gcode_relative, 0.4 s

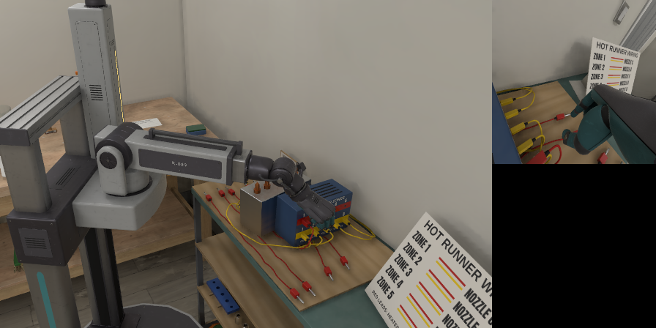R 676 -46 1002, 12 27 -95, 91 -41 0, 11, tips 15 26 122, 15 69 123, 6 36 86, -8 31 78, -18 32 70. Base. Camera 555 -1292 1884, -8 87 -48, 99 10 1

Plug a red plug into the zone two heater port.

G91 G1 X7.2 Y-8.9 Z-4.1 A0.0 B-0.5 C-15.9 S11.6
